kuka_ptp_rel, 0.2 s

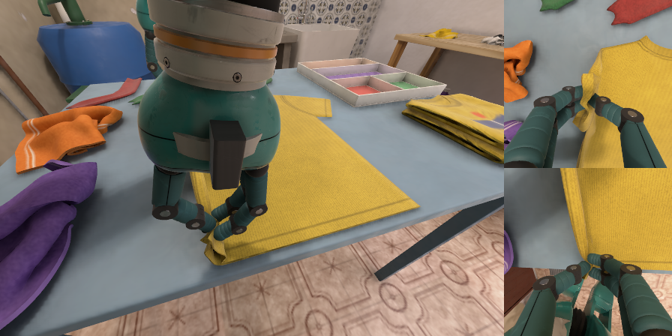R joints 98 23 -92 109 -92 62 -14, 277 87 53, -8 15 -99, 49 -86 -17, 0, tips 0 -5 143, 12 7 145, -12 7 145. L joints 86 55 -81 78 -96 85 -10, 551 286 95, 4 18 -98, 63 -77 -12, 0, tips 0 7 143, 12 -8 146, -12 -8 146. Torso joints 485. Base. Head 14 43. Camera 188 21 227, 71 18 -68, 25 -97 0

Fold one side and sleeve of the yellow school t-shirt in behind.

R: PTP_REL {A1 -0.48, A2 1.21, A3 0.41, A4 0.30, A5 0.58, A6 -0.42, A7 -1.21}
L: PTP_REL {A1 1.32, A2 -2.29, A3 -0.35, A4 -1.62, A5 -0.38, A6 1.26, A7 -1.83}
L: GRIP(0.4)
L: SET_middle({middle_x 0.0, middle_y 1.3, middle_z -0.3})
